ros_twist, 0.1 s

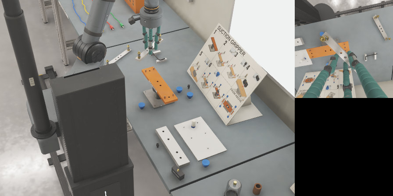R 287 -407 231, 0 0 -100, 85 53 0, 36. Base. Camera -1055 227 1273, 67 -31 -67, -41 -91 0

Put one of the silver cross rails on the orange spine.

twist: {linear: {x: 0.005, y: 0.001, z: -0.135}, angular: {x: 0.06, y: -0.03, z: -1.12}}
gripper: {position: 0.000}
cmd_vel: {linear: {x: 0.000, y: 0.000}, angular: {z: 0.00}}
